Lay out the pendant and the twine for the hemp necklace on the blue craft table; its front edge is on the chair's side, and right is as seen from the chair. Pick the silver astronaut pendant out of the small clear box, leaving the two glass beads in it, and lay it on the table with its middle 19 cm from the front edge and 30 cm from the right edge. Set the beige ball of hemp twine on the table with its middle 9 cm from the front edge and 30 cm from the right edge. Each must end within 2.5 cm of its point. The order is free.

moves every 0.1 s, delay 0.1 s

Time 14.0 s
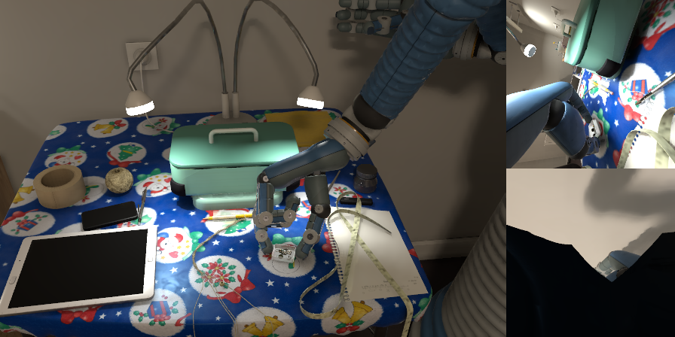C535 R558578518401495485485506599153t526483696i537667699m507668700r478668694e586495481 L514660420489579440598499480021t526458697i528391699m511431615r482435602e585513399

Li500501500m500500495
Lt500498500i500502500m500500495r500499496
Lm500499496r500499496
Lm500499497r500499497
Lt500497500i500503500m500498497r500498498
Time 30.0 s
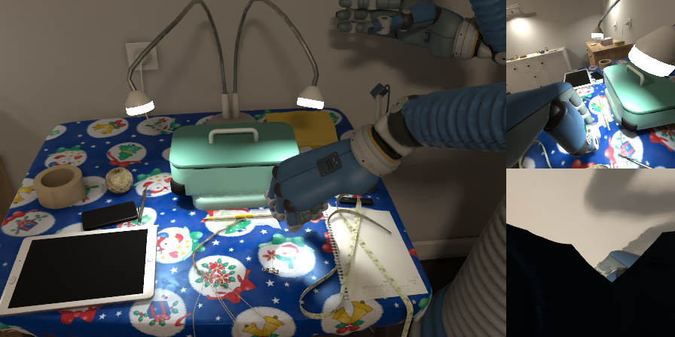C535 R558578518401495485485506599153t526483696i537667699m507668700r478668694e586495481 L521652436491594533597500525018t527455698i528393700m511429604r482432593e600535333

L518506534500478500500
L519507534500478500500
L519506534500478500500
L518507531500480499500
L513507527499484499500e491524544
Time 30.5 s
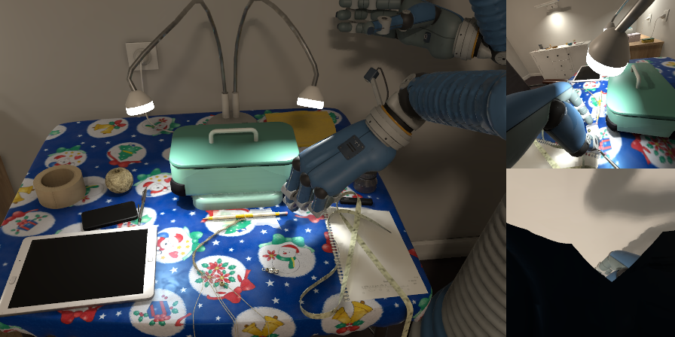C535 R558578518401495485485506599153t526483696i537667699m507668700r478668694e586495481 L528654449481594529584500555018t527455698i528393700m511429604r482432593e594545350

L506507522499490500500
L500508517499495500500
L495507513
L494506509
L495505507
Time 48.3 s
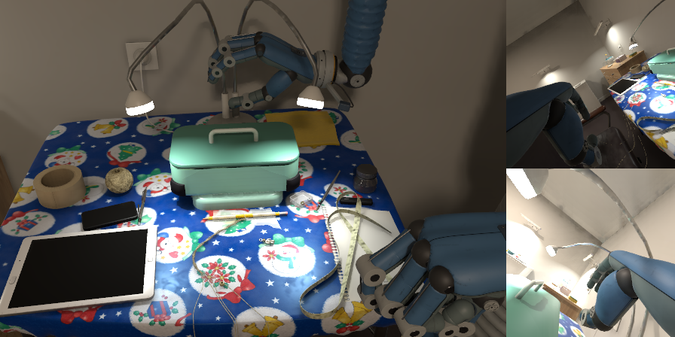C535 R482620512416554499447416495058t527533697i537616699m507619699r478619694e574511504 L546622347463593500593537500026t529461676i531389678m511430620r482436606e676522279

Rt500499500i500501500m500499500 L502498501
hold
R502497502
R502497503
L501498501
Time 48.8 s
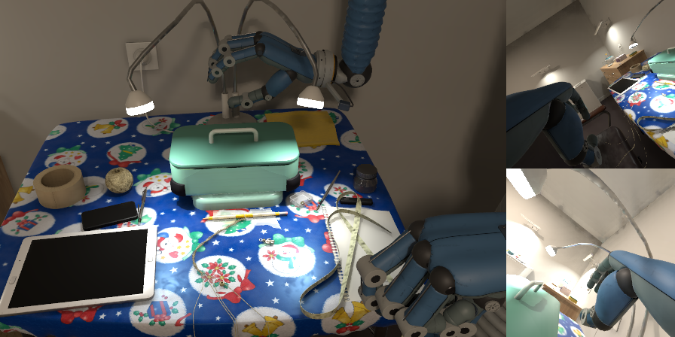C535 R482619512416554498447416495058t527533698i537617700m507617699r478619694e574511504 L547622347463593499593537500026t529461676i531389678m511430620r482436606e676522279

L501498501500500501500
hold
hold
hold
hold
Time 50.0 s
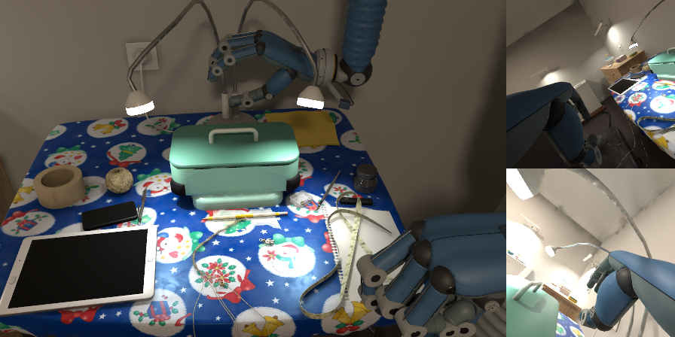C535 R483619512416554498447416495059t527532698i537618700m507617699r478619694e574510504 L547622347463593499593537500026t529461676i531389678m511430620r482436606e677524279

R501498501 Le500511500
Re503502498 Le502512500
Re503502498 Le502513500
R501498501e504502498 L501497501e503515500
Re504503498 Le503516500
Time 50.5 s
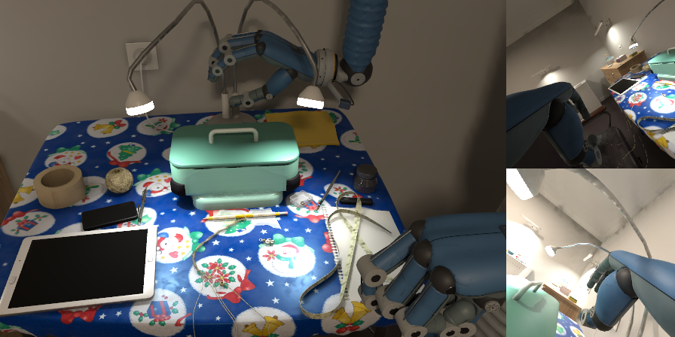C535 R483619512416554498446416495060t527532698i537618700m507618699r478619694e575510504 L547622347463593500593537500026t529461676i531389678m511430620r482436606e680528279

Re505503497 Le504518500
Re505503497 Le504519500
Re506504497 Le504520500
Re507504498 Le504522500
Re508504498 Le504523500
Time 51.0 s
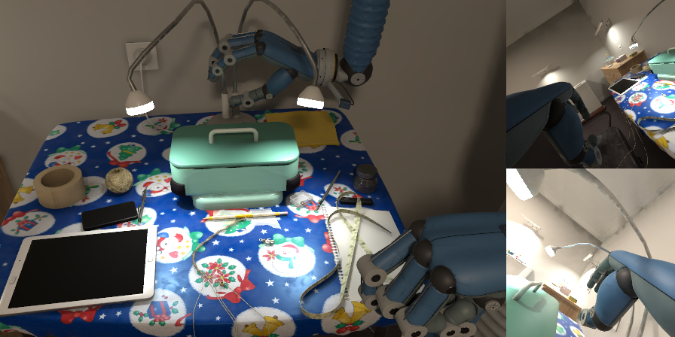C535 R483619512416554498446416495060t527532698i537618700m507618699r478619694e577511503 L547621347463593500593537500026t529461676i531389678m511430620r482436606e684536278

R501498501500500500500e508504498 Le504524500
Re508504498 Le503523500
Re508504498 Le502522500
Re508505499 Le501521500
Re509506499 Le500521500
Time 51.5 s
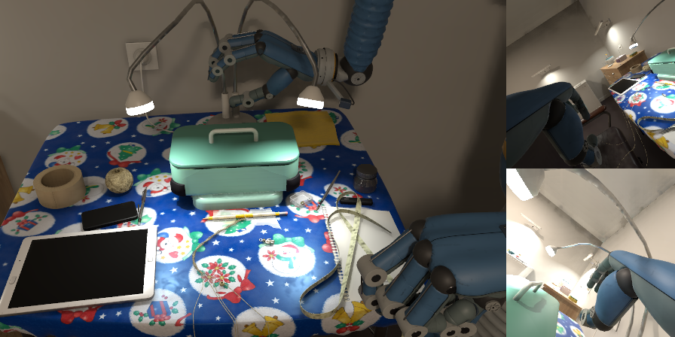C535 R483619512416554498446416495060t527532698i537618700m507618699r478619694e581511502 L547621347463593499593537500026t529461676i531389678m511430620r482436606e687546278

Re510506499 Le500522500
Re511506498 Le500524500
Re511507498 Le500524500
Re511507498 Le499523500
Re511507499 Le498521500
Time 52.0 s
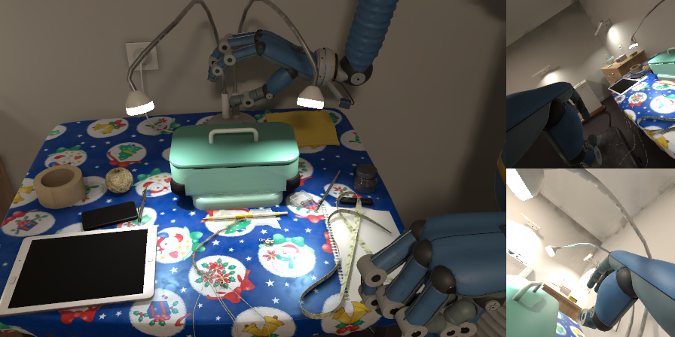C535 R483619512416554498446416495060t527532698i537618700m507618699r478619694e586512502 L547621347463593499593537500026t529461676i531389678m511430620r482436606e689557278

Re511507499 Le498521500
Re511507499 Le497520500
Re511508499 Le497519500
Re512508499 Le497519501
Re513509499 Le496520501
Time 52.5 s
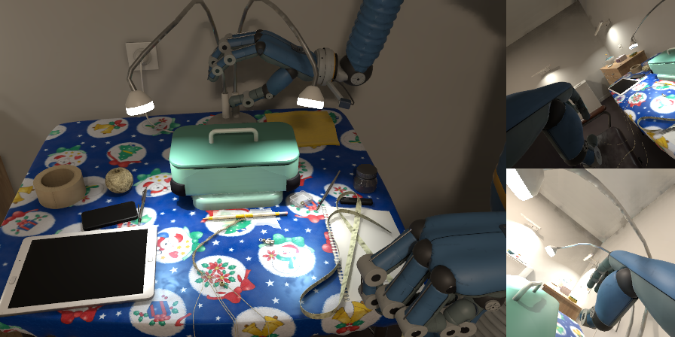C535 R483619512416554498446416495060t527532698i537618700m507618699r478619694e591514501 L547621347463593499593537500026t529461676i531389678m511430620r482436606e690566278

Re514509499 Le496521501
Re514510499 Le495520501
Re514510499 Le495520501
Re514510499 Le495519501
Re514510500 Le495519501
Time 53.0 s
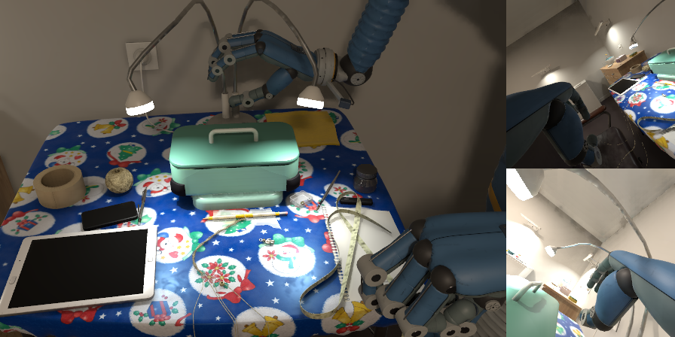C535 R483619512416554498446416495060t527532698i537618700m507618699r478619694e598516501 L547621347463593500593537500026t529461676i531389678m511430620r482436606e690575278

R501499501e513511500 Le495518501
Re512510500 L501499501e495515501
Re510510499 Le495513501
Re508509499 Le495511501
Re507508500 Le495509501
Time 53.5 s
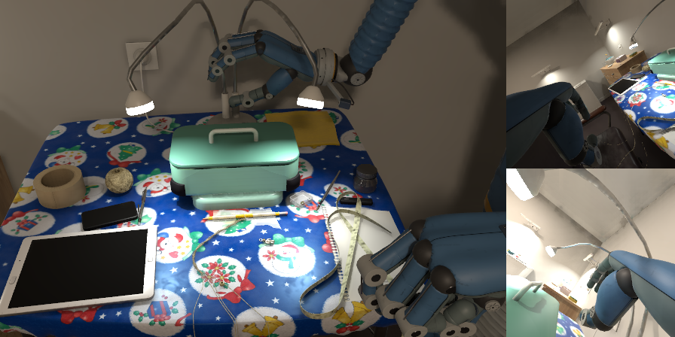C535 R483619512416554498446416495060t527532698i537618700m507618699r478619694e604519501 L547621347463593500593537500026t529461676i531389678m511430620r482436606e689583278

R501499502e505508500 Le495508501
Re504508500 Le496506501
hold
Re502506499 L501499501e496504501
R501499501 Le496503501
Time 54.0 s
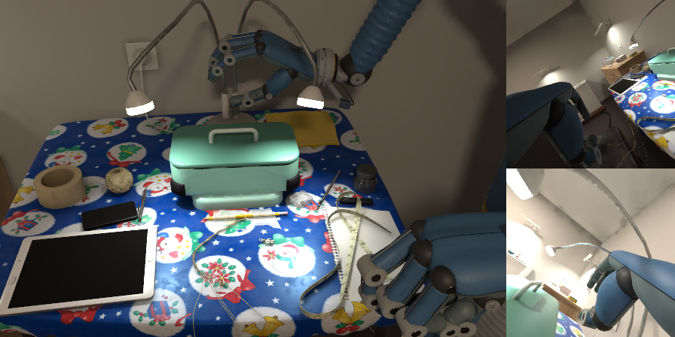C535 R483619512416554498446416495060t527532698i537618700m507618699r478619694e608520501 L547621347463593500593537500026t529461676i531389678m511430620r482436606e689586278

hold
hold
hold
hold
R481497501501503497500t500498500i500502500m500502500r500501500e496497520
R460495500502506493500t500496500i500503500m500503500r500503500e494493536
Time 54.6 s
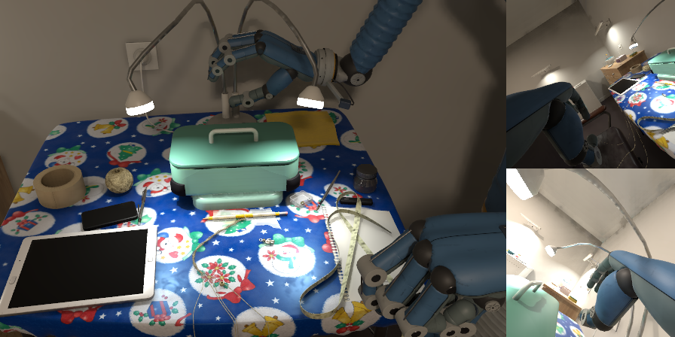C535 R483619512416554498446416495060t527532698i537618700m507618699r478619694e609521501 L547622347463593499593537500026t529461676i531389678m511430620r482436606e689587278

R441491500503508490500t500497500i500503500e492497530
R435491498502508489500t500496500i500503500m500503500r500504500
R435492495500506491500
R437496493498504493500t500496500i500504500m500504500r500504500
R438501493494502495500
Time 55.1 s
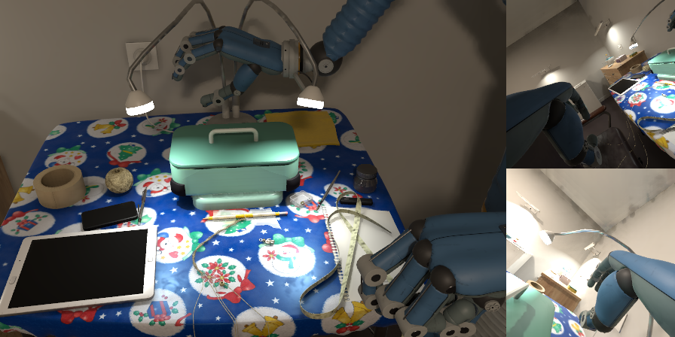C535 R461618513424564508435424499069t526527698i537622700m507622699r478623694e606520509 L547622347463593499593537500026t529461676i531389678m511430620r482436606e689588278

R439506494491499498500t500497500i500504500m500504500r500503500
R440511494486496500500t500497500i500503500m500503500r500503500
R440515494483494502500t500496500i500504500m500503500r500503500
R439517494480493504500t500496500i500504500m500503500r500504500
R440518493479492504500t500496500m500503500
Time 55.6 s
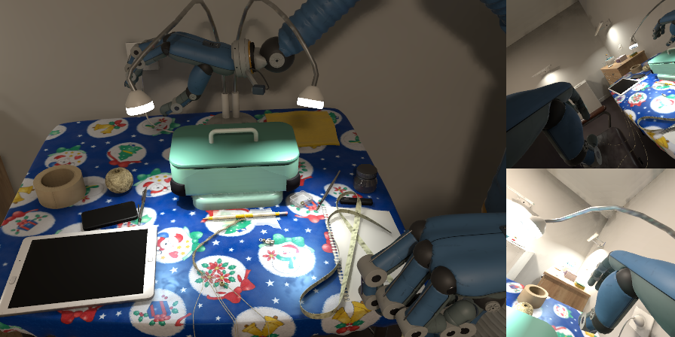C535 R435623508429570498430429508078t526523698i537627700m507627699r478628694e593533518 L547622347463593499593537500026t529461676i531389678m511430620r482436606e689588278

R445518491479492504500t500496500i500504500m500504500r500504500
R453516489479492502500r500503500
R465512484479492501500
R477508480479492498500m500501500
R490504475480492496500
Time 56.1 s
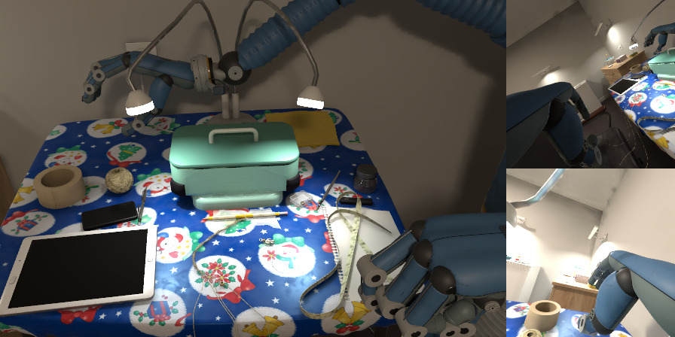C535 R412630501431566470428433520088t526518698i537632700m507632699r478633694e578557536 L547622347463593499593537500026t529461676i531389678m511430620r482436606e689588278

R500501470481492494500
R508500466481492492500
R512501463482491491500
R514501461482491490500
R514501461483491489500t500499500
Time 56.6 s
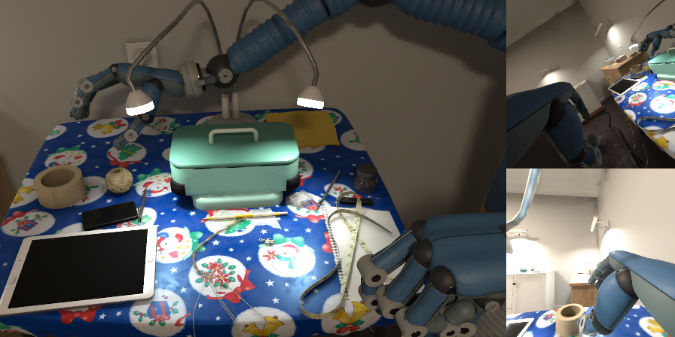C535 R412632486442562446419448527089t526518698i537632700m507632699r478633694e575567545 L547622347463593500593537500026t529461676i531389678m511430620r482436606e689588278

R513501465486492489500
R512505470491493488500
R512510479497495488500
R511515487501497489500
R509512494502498492500
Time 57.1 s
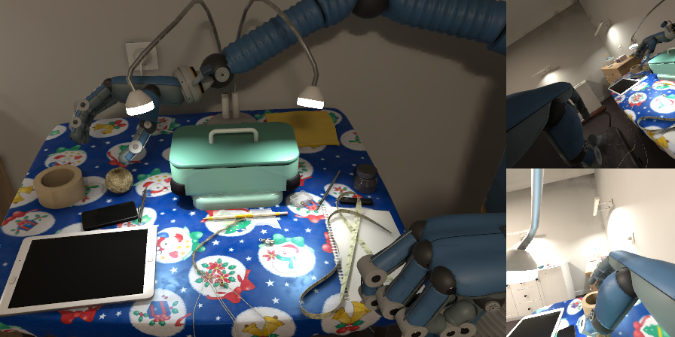C535 R417634471460561431409468525089t526517698i537632700m507632699r478633694e573576550 L547622347463593500593537500026t529461676i531389678m511430620r482436606e689588278

hold
R504501499
hold
L501498501
hold
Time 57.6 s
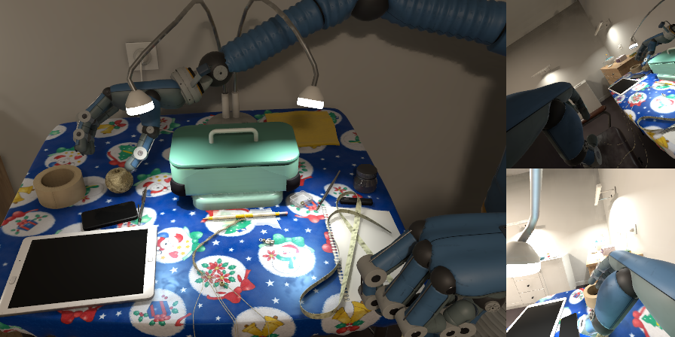C535 R419638469465564432406474523089t526517698i537632700m507632699r478633694e573576550 L547622347463593499593537500026t529461676i531389678m511430620r482436606e689588278

hold
R502498500
R503498498
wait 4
R502498500
hold
R503503501503500498500
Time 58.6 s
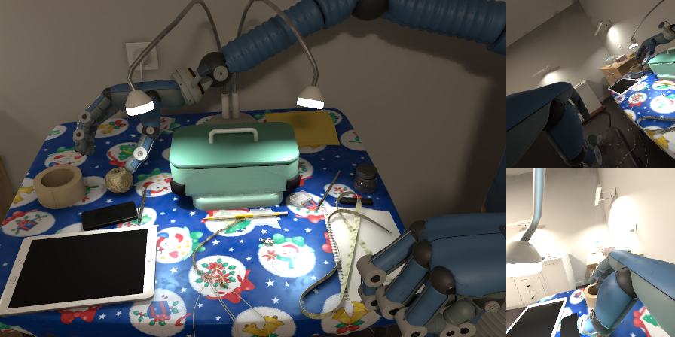C535 R419638469465564432406474523089t526517698i537632700m507632699r478633694e573576549 L547622347463593500593537500026t529461676i531389678m511430620r482436606e689588278

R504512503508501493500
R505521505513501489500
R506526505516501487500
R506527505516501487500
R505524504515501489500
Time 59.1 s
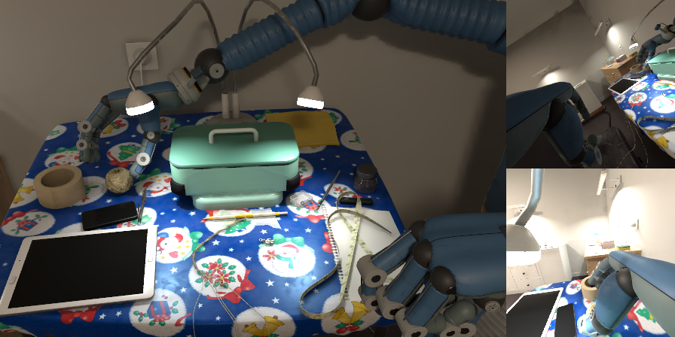C535 R420646470472575440404481521089t526517698i537632700m507632699r478633694e572575543 L547622347463593499593537500026t529461676i531389678m511430620r482436606e689588278

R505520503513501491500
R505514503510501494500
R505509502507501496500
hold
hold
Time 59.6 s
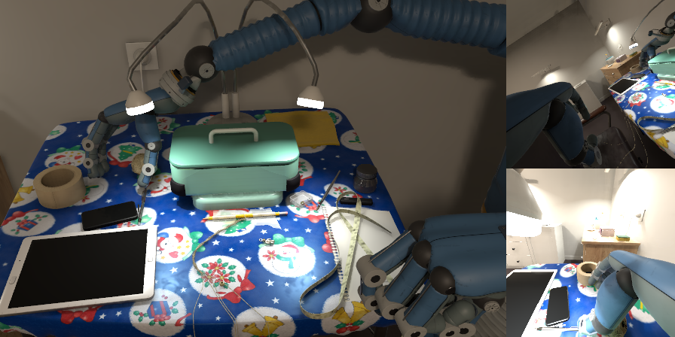C535 R422655472483587453402491519089t526517698i537632700m507632699r478633694e571579533 L547622347463593499593537500026t529461676i531389678m511430620r482436606e689588278

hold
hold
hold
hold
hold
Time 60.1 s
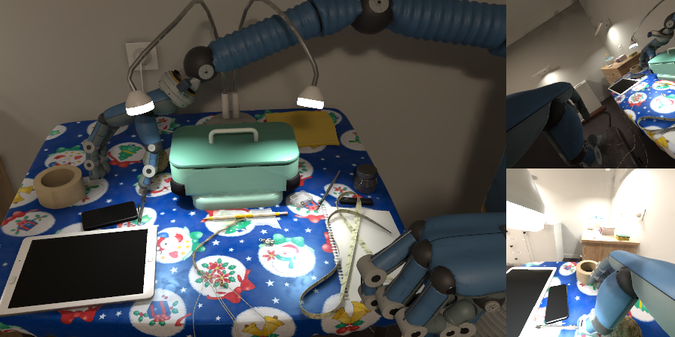C535 R422656473484588455402492520089t526517698i537632700m507632699r478633694e571579532 L547622347463593499593537500026t529461676i531389678m511430620r482436606e689588278

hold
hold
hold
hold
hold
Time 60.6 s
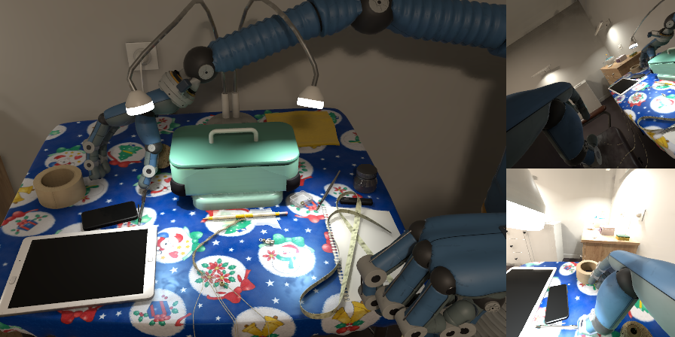C535 R422656473483588455402492519089t526517698i537632700m507632699r478633694e571579532 L547622347463593500593537500026t529461676i531389678m511430620r482436606e689588278

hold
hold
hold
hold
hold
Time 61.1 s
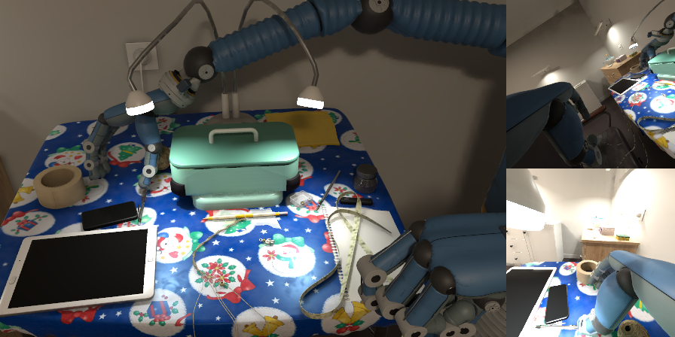C535 R422656473483588455402492519089t526517698i537632700m507632699r478633694e571579532 L547622347463593500593537500026t529461676i531389678m511430620r482436606e689588278

R498488507500500508500t500502500i500499500r500498500
R495479513500499516500t501507500i500497500m500499500r500496500
R493470518500499522500t500502500i500499500m500500501
R495467518499498523500t501507500i500496500m500497500r500495500
R497468517500498522500t500502500m500497500r500497500
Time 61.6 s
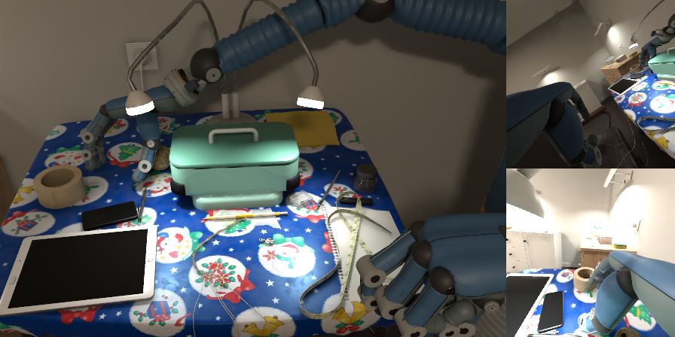C535 R419651476471584455404477519084t527521698i537630700m507632699r478630694e573571535 L547622347463593500593537500026t529461676i531389678m511430620r482436606e689588278

R498470518502499521500t500501500i500499500m500499500r500499500
R501473521506499519500t500507500i500496500m500498500
R505476526510500517500t500497500i500501500m500499500r500503500 L501498501
R509479530515500515500
R513483532518500513500t499492500i500504500m500502500r500504500
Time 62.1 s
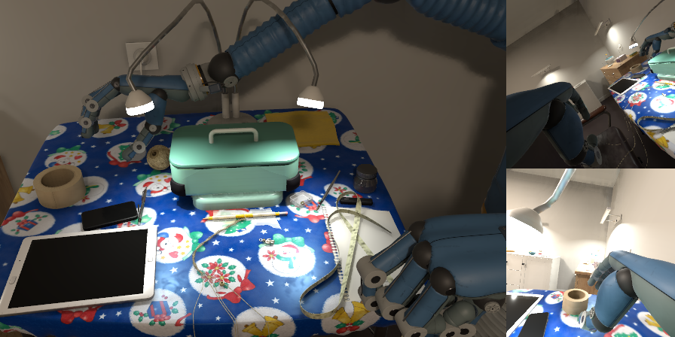C535 R417638484447573457416448515075t527526698i537627700m507629700r478628694e578558524 L547622347463593500593537500026t529461676i531389678m511430620r482436606e689588278

R515485532520500511500i500503500
R518488530520500510500t500497500i500503500m500503500r500502500 L501498501
R521494524521498507500r500501500
R524501518521495504500t500499500r500501500
R527509509521493500500t500499500
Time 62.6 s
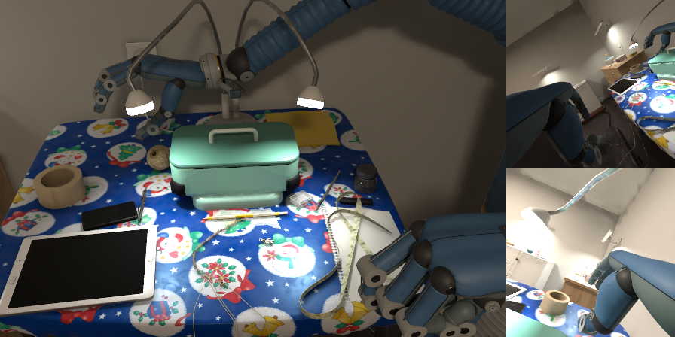C535 R423632499434571476427432498087t526518698i537632700m507632700r478632694e583550513 L547622347463593499593537500026t529461676i531389678m511430620r482436606e689588278

R529515504521491497500t500499500i500501500m500501500r500501500
R530517500521490495500t500499500
R528518498520489494500
R525519496519487494500
R520520494517487493500
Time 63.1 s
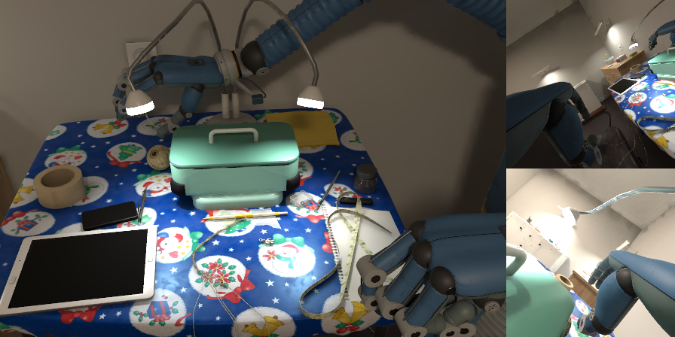C535 R434637502437577491429437469089t526517698i537632700m507633700r478633694e587544509 L547622347463593500593537500026t529461676i531389678m511430620r482436606e689588278

R514516495511490494500
hold
hold
R502499500500499499500
hold
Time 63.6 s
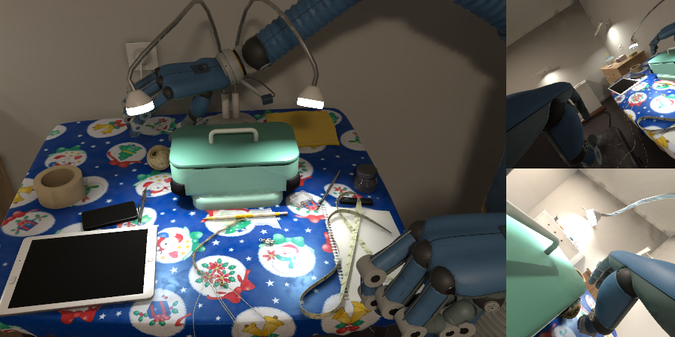C535 R440644501443582496430448451089t526517698i537633700m507633699r478633694e588542510 L547622347463593500593537500026t529461676i531389678m511430620r482436606e689588278

hold
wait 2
R501499501
R500500501
hold
hold
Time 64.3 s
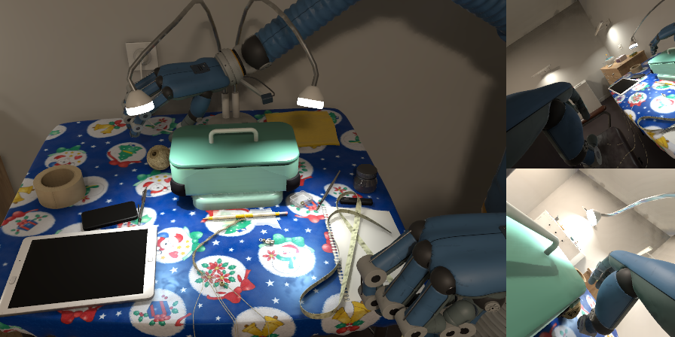C535 R440644501443582495430448451089t526517698i537633700m507633699r478633694e588542511 L547622347463593500593537500026t529461676i531389678m511430620r482436606e689588278

hold
hold
R503506498504495498500t500501500i500499500m500499500r500499500
R504513495508489495500m499500500
R504518493511485492500t500505500i500498500m500499500
R504519493511484492500t500502500i500498500m500497500r500498500
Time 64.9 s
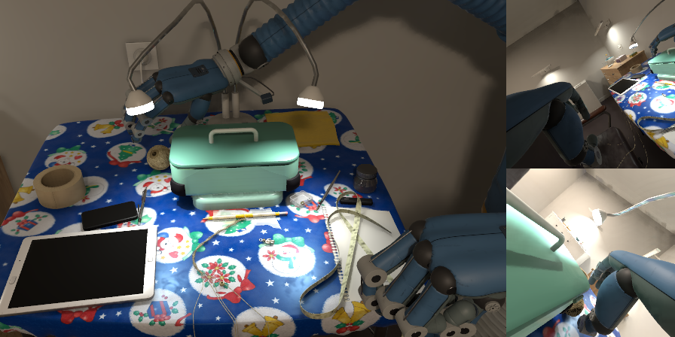C535 R440647499446584496432454443088t526518698i537632700m507632699r478632694e587543512 L547622347463593500593537500026t529461676i531389678m511430620r482436606e689588278

R504517494510485493500t500505500i500497500m500498500
R505514495509487494500t500499500i500499500m500498500
R504511496507490495500t500499500
R504509497505493496500
R503505499502496498500
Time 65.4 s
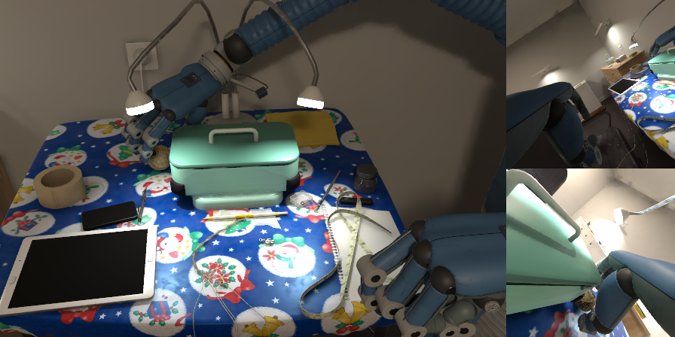C535 R442655497456590499441470425083t526520698i537630700m507630700r478631694e583549516 L547622347463593499593537500026t529461676i531389678m511430620r482436606e689588278

R502502500
hold
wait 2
Rt500504500i500496500m500496500r500496500
Rt500505500i500495500m500495500r500495500
Ri500495500m500495500r500495500
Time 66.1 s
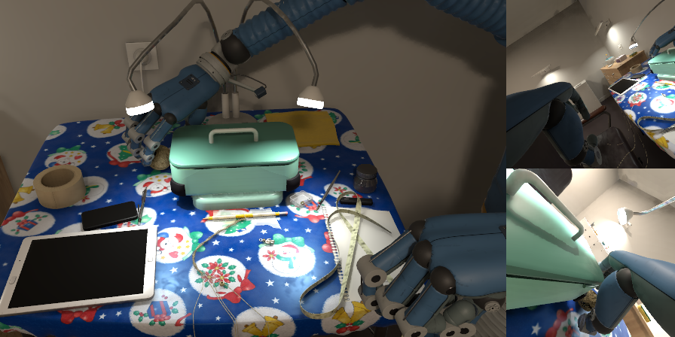C535 R443656496457590499442472424083t526520698i537629700m507629700r478630694e582551515 L547622347463593500593537500026t529461676i531389678m511430620r482436606e689588278

Rt500504500i500495500m500495500r500495500
Rt500504500i500495500m500495500r500495500
Ri500495500m500495500r500495500
Rt500504500i500495500m500495500r500495500
Rt500504500i500495500m500495500r500495500
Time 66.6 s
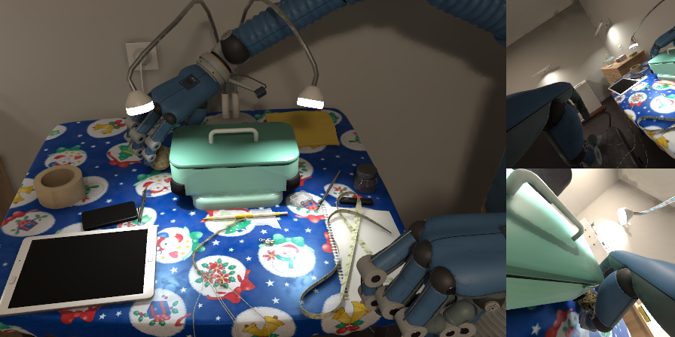C535 R443656496457590499442471424067t527527698i537621700m507621700r478622694e582551515 L547622347463593500593537500026t529461676i531389678m511430620r482436606e689588278

Rt500504500i500495500m500495500r500495500
Rt500504500i500495500m500495500r500495500
Rt500504500i500495500m500495500r500495500
Rt500504500i500501500m500495500r500495500
Rt500504500i500502500m500495500r500495500
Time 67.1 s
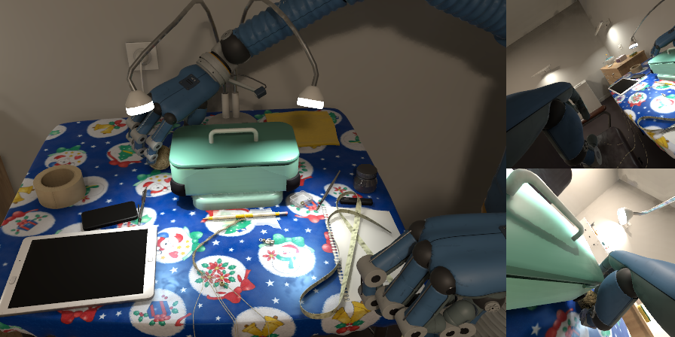C535 R443656496457590499442471424054t527533698i537613700m507613700r478614694e582551515 L547622347463593500593537500026t529461676i531389678m511430620r482436606e689588278

Rt500499500m500495500r500495500
Rm500495500r500495500
Rt500503500i500499500m500500499r500498500
Rt500509499i500496499m500500499
Rt501514498i500494499m500499499
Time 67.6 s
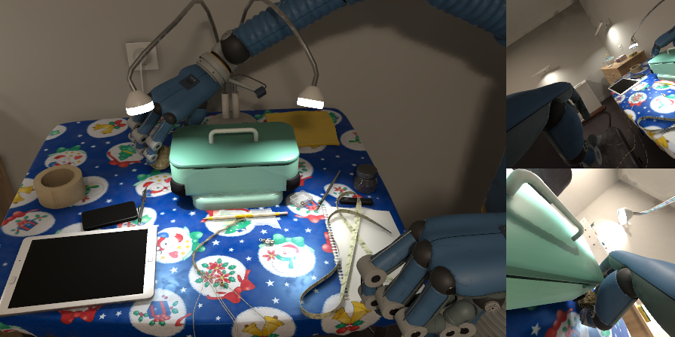C535 R443656496457590499442471424051t527533698i537615700m507607700r478606694e582551515 L547622347463593500593537500026t529461676i531389678m511430620r482436606e689588278

Rt500512498i500493499m500496499
Rt500512498i500492499m500494499r500499500
hold
R500496504499504501500r500498500
R499492511497510502500
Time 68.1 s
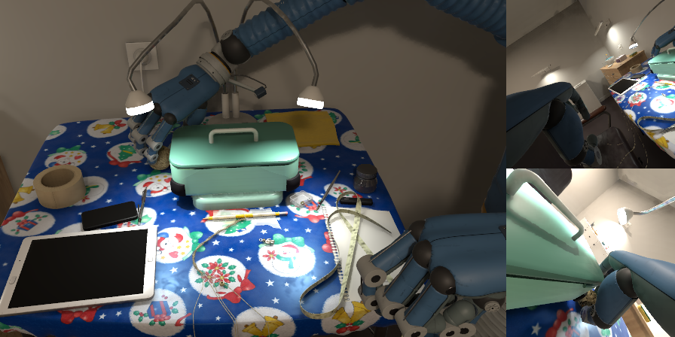C535 R443656497457590499442471424045t527538698i537612700m507607699r478606694e582551516 L547622347463593500593537500026t529461676i531389678m511430620r482436606e689588278

R499487517495517503500t500512498i499493499m500495499
R500485521494520503500
R503484522494522503500
R507483521496522502500i500493499m501494499r500499500
R512483522497523502500
